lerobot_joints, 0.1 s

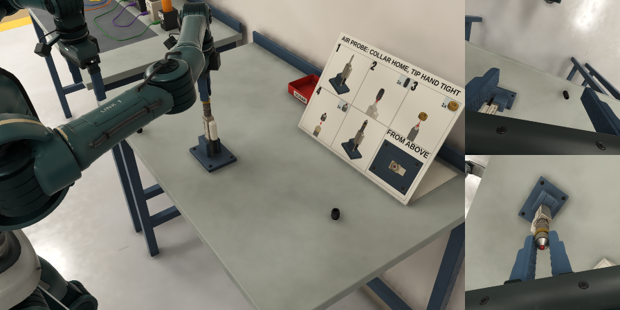R joints 93 0 -91 47 -87 92 -80, 578 -2 209, 0 0 -100, 80 60 0, 18. L joints 104 41 -83 125 109 -97 85, 330 124 290, 0 0 -100, 0 100 0, 110. Torso joints 467. Base. Camera -33 -880 850, 48 62 -62, 75 -66 -7
{"right_j1.pos": 93.3, "right_j2.pos": -0.3, "right_j3.pos": -91.3, "right_j4.pos": 46.7, "right_j5.pos": -86.8, "right_j6.pos": 91.5, "right_j7.pos": -80.1, "right_grip.pos": 16, "left_j1.pos": 104.4, "left_j2.pos": 41.3, "left_j3.pos": -83.0, "left_j4.pos": 125.0, "left_j5.pos": 108.5, "left_j6.pos": -97.1, "left_j7.pos": 85.5, "left_grip.pos": 100, "t1.pos": 466.6, "forward.pos": 0.0, "left.pos": 0.0, "turn_left.pos": 0.0}

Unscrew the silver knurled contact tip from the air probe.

{"right_j1.pos": 93.1, "right_j2.pos": -0.2, "right_j3.pos": -90.7, "right_j4.pos": 46.8, "right_j5.pos": -87.0, "right_j6.pos": 91.5, "right_j7.pos": -107.6, "right_grip.pos": 0, "left_j1.pos": 104.4, "left_j2.pos": 41.4, "left_j3.pos": -83.0, "left_j4.pos": 125.1, "left_j5.pos": 108.5, "left_j6.pos": -97.1, "left_j7.pos": 85.5, "left_grip.pos": 100, "t1.pos": 466.6, "forward.pos": 0.0, "left.pos": 0.0, "turn_left.pos": 0.0}
